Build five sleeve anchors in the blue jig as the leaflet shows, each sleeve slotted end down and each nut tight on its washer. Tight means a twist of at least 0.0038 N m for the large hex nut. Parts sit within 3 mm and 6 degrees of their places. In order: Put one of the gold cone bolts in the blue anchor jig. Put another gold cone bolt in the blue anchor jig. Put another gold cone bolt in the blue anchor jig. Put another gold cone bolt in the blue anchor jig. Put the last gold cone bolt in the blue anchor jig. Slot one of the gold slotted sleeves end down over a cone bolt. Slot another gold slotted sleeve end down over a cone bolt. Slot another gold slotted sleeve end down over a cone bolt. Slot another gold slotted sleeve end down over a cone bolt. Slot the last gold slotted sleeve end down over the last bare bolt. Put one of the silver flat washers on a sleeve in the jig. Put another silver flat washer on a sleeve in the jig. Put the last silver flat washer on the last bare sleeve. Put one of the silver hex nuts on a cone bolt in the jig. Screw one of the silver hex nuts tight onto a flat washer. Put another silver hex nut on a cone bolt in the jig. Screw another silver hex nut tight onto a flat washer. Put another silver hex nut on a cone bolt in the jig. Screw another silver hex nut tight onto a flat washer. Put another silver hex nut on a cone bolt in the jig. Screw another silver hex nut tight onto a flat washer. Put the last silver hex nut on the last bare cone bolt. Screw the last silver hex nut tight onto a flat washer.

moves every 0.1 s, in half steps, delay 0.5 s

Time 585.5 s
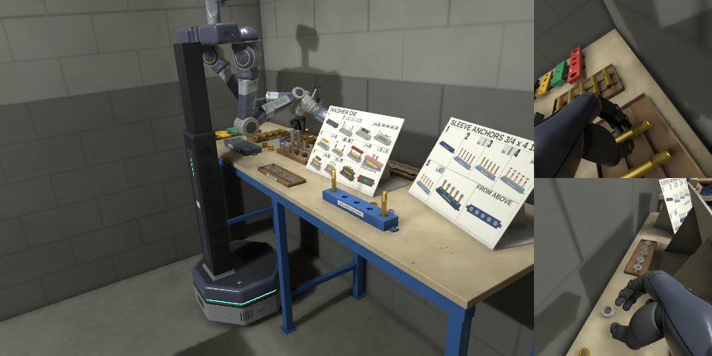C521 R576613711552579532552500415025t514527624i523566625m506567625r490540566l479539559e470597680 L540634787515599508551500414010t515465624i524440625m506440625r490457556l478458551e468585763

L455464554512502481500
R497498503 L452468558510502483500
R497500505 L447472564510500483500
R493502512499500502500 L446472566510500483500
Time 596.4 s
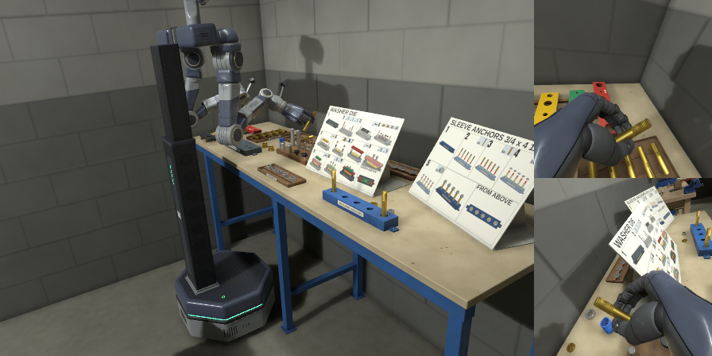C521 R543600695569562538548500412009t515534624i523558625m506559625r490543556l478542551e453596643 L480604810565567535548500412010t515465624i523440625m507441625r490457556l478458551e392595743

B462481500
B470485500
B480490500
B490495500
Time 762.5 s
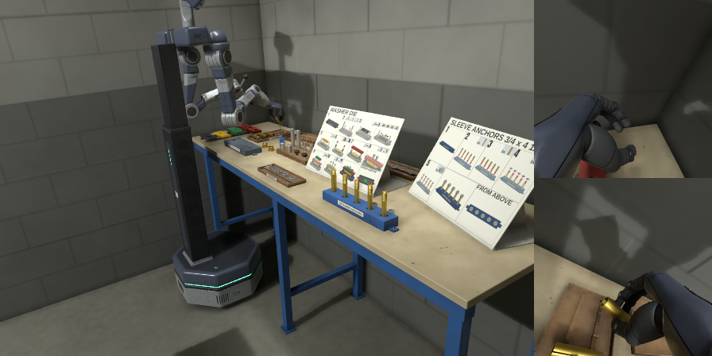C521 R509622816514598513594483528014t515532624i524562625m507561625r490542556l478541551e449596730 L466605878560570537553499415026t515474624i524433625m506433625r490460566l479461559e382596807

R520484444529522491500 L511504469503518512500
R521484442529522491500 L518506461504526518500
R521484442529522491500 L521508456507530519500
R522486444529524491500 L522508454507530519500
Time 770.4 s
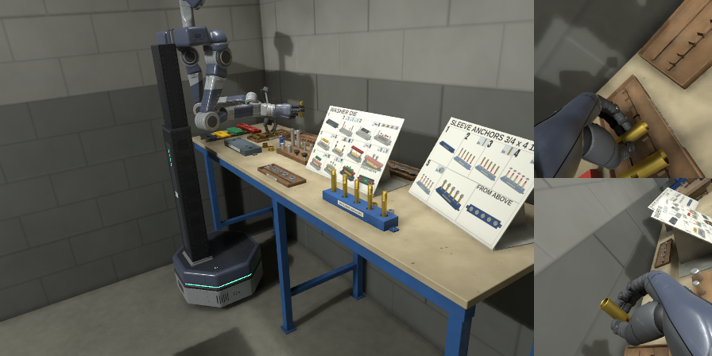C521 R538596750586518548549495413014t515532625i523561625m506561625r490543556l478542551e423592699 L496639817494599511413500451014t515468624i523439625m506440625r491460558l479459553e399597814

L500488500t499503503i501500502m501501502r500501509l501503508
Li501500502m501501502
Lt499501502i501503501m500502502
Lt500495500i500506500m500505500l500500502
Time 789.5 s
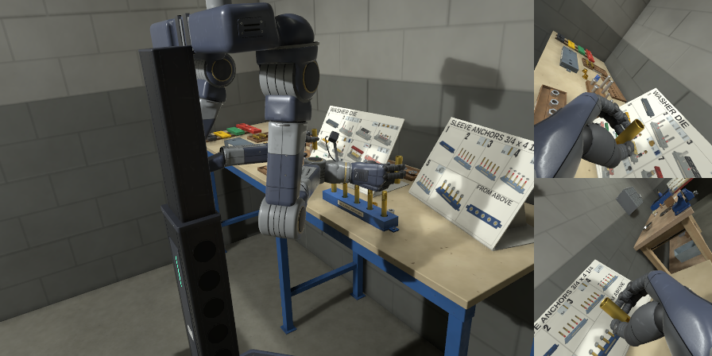C521 R586599511588515545546495411014t516531624i523561625m506560625r490543556l478542551e502596441 L538597607586519547547507412015t514468624i523437625m506438625r490458558l478459552e435592533

R496510501
R498508499
R500504498
R500502498
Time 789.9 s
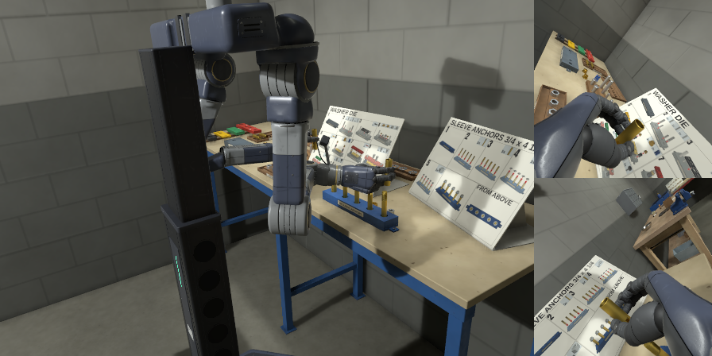C521 R581603517589515544545495411014t516532624i523561625m506560625r490543556l478542551e506596445 L538597607586519547547507412015t514468624i523437625m506438625r490458558l478459552e435592533

hold
hold
Rt500510497m500496499
hold
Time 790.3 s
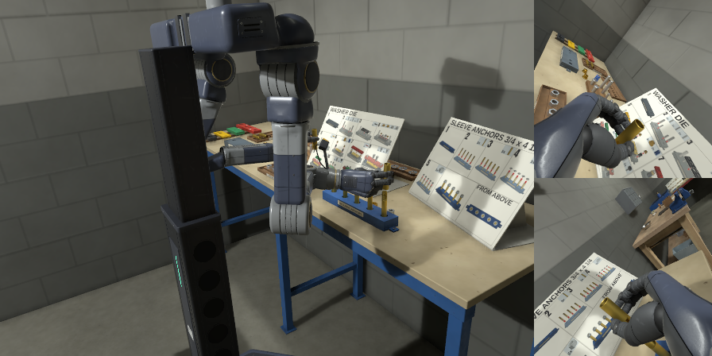C521 R581606517588515544545495411014t516532624i523561625m506560625r490543556l478542551e506597446 L538597607586519547547507412015t514468624i523437625m506438625r490458558l478459552e435592533

hold
R496500499501500498500
R494502499501500494500
R494502499501500494500
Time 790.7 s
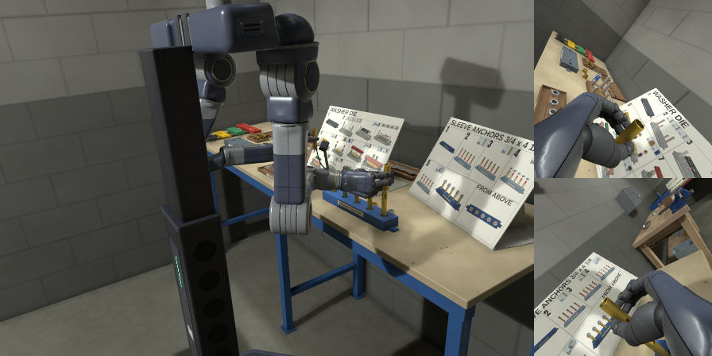C521 R581606517588515544545495411014t516532624i523561625m506560625r490543556l478542551e506597446 L538597607586519547547507412015t514468624i523437625m506438625r490458558l478459552e435592533

R494502499501500494500
R494502499499500494500
hold
R498500499
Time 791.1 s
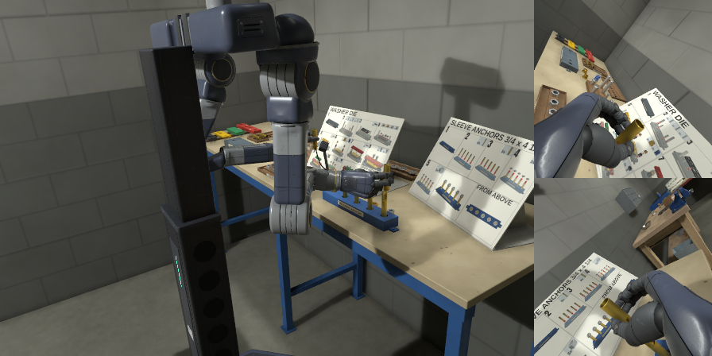C521 R580606517589513544545494411014t515532624i523561625m507561626r490543556l478542551e506597446 L538597607586519547547507412015t514468624i523437625m506438625r490458558l478459552e435592533

R497502497
hold
R498504499
R498504499
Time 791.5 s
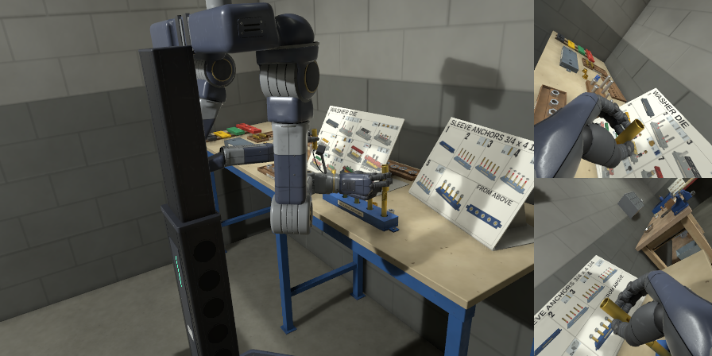C521 R579607518589510544545492411014t515532624i523561625m507561626r490543556l478542551e507597446 L538597607586519547547507412015t514468624i523437625m506438625r490458558l478459552e435592533

R498504499
R498506499
R500506498
R500506498
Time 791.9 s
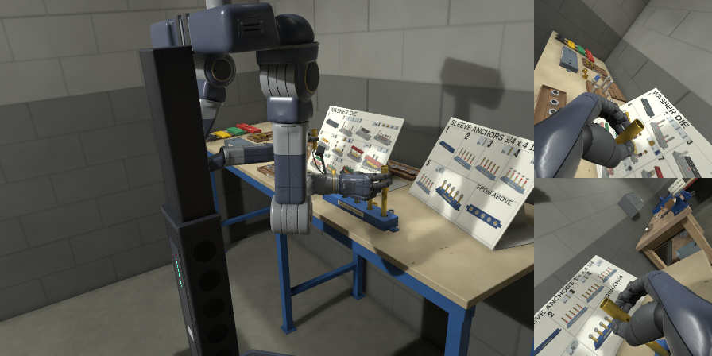C521 R579607517589510544545492411014t515532624i523561625m507561626r490543556l478542551e507597446 L538597607586519547547507412015t514468624i523437625m506438625r490458558l478459552e435592533

hold
Rt497509498i500494498
hold
hold
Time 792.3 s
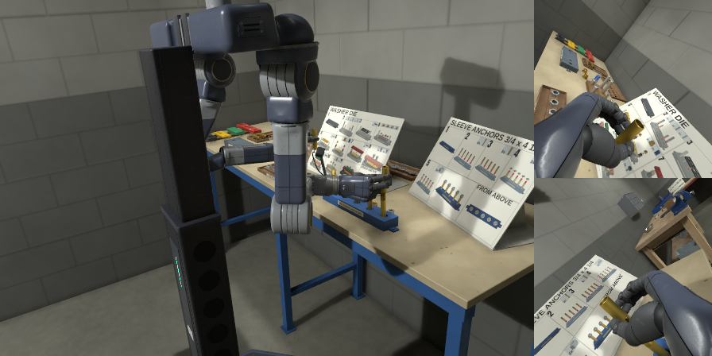C521 R579608518589509544545492411014t517532624i523562626m507560625r490543556l478542551e507597446 L538597607586519547547507412015t514468624i523437625m506438625r490458558l478459552e435592533

hold
hold
hold
R500500498
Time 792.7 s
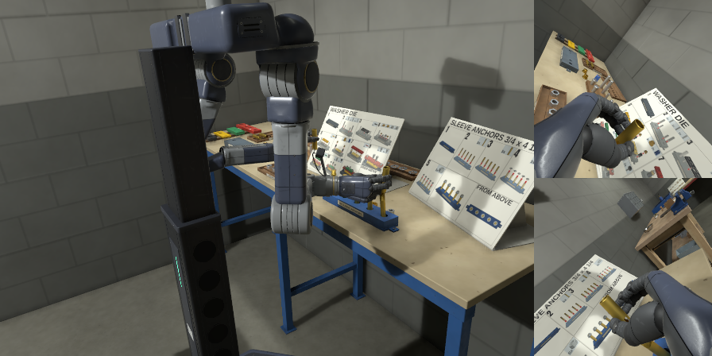C521 R579609518589509544545492411014t518532624i524563626m507560625r490543556l478542551e507597446 L538597607586519547547507412015t514468624i523437625m506438625r490458558l478459552e435592533

R500498498
R500498498t496509497m500497499
hold
R498498499
hold
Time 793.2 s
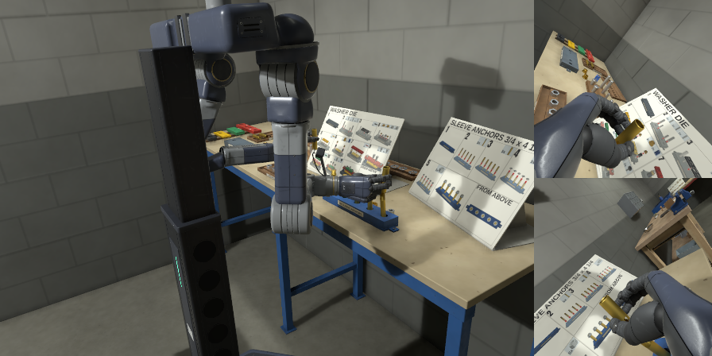C521 R579609518589509544545492411014t517532625i524563625m507560625r490543556l478542551e507597446 L538597607586519547547507412015t514468624i523437625m506438625r490458558l478459552e435592533

R500500498
R500500498
hold
hold
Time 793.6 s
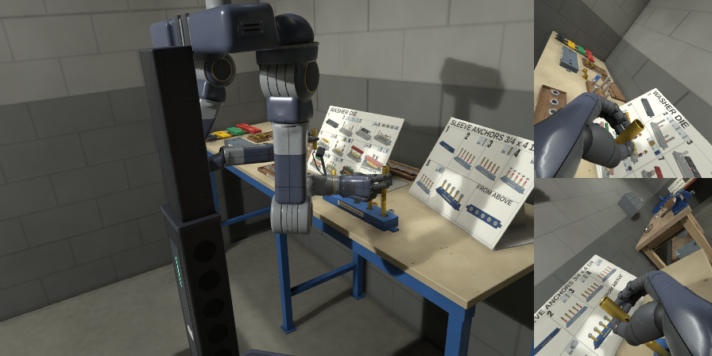C521 R579608518589510544545492411014t516532624i524562625m507561626r490543556l478542551e507597446 L538597607586519547547507412015t514468624i523437625m506438625r490458558l478459552e435592533

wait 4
R498498499
Rt500509498m499495498
R496498499
hold
hold
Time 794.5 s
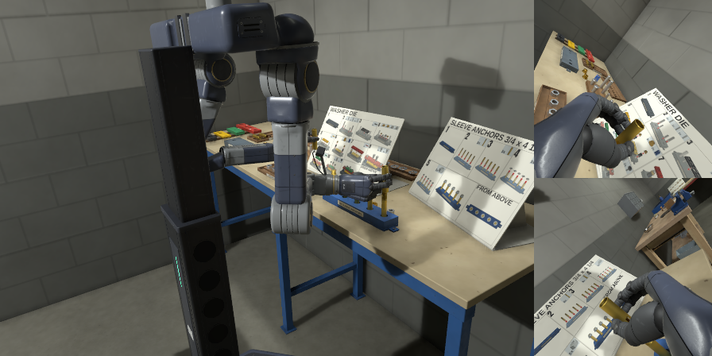C521 R579608518589510544545492411014t515532624i524562625m507561626r490543556l478542551e507597446 L538597607586519547547507412015t514468624i523437625m506438625r490458558l478459552e435592533

R498498499
hold
hold
hold
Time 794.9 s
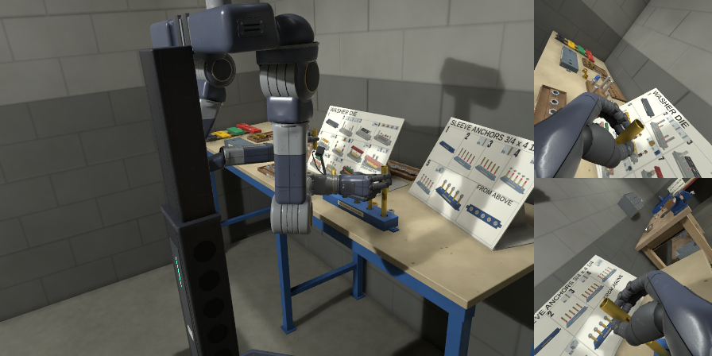C521 R579608518589510544545492411014t515532625i524562625m506561626r490543556l478542551e507597446 L538597607586519547547507412015t514468624i523437625m506438625r490458558l478459552e435592533

hold
R498498499
R498496499
hold
R498496499t502510497
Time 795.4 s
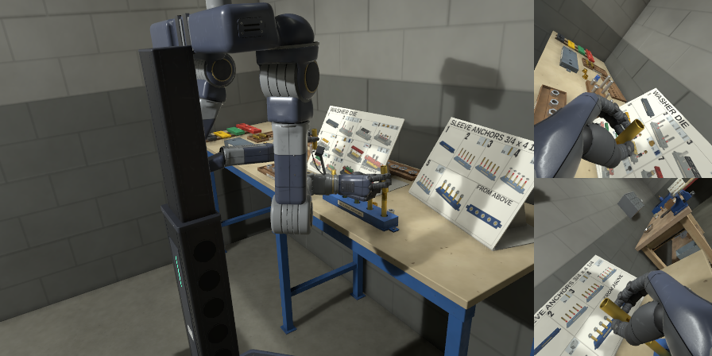C521 R579608518589510544545492411014t514532625i524561625m506561626r490543556l478542551e507597446 L538597607586519547547507412015t514468624i523437625m506438625r490458558l478459552e435592533

hold
hold
hold
hold
hold
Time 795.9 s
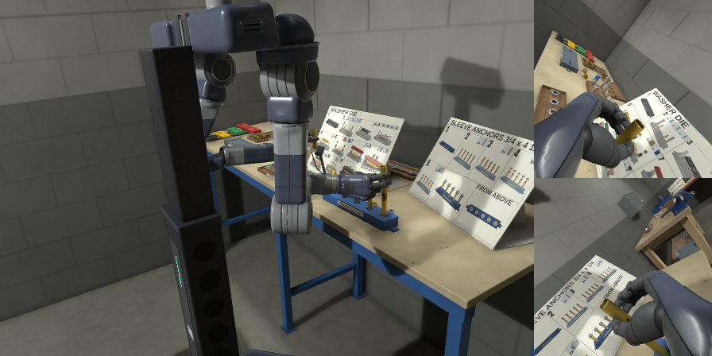C521 R579607518589510544545492411014t514532625i524561625m506561626r490543556l478542551e507597446 L538597607586519547547507412015t514468624i523437625m506438625r490458558l478459552e435592533

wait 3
R498498500
hold
R498500500
R498502499
R498504499
R498504499
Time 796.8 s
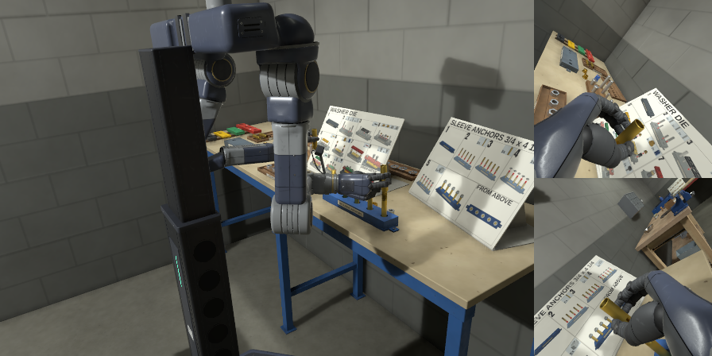C521 R579607518589510544545492411014t515532624i524561625m506561626r490543556l478542551e507597446 L538597607586519547547507412015t514468624i523437625m506438625r490458558l478459552e435592533

R498502499
R498502499
R498502499
hold
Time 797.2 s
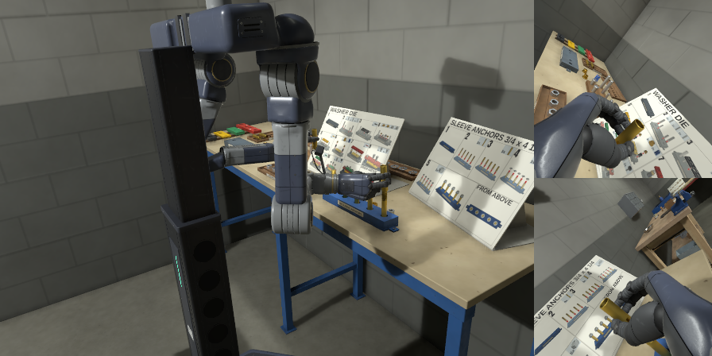C521 R579608518589510544545492411014t515532624i524561625m506561626r490543556l478542551e507597446 L538597607586519547547507412015t514468624i523437625m506438625r490458558l478459552e435592533

hold
R500500498
R500500498502500500500
R500500498502500501500
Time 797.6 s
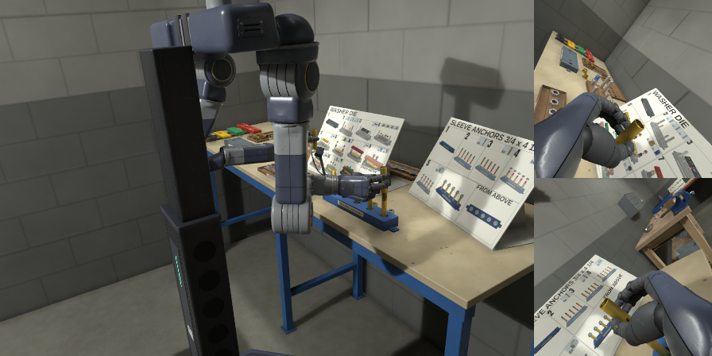C521 R579608518589510544545492411014t515532624i524561625m506561626r490543556l478542551e507597447 L538597607586519547547507412015t514468624i523437625m506438625r490458558l478459552e435592533

R500502498503500503500
R499502496503500505500
R499504496503500505500
R499508496503500503500
R500512498503500503500
R500516498
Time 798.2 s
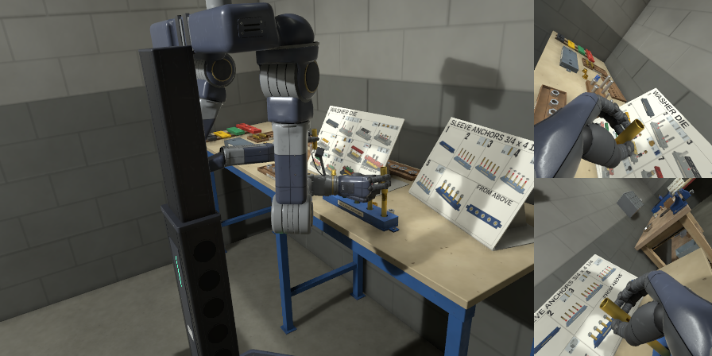C521 R579609518589510544545493411014t515532624i524561625m506561626r490543556l478542551e507597447 L538597607586519547547507412015t514468624i523437625m506438625r490458558l478459552e435592533

R500518498
R500518498
R498520499
R498520499
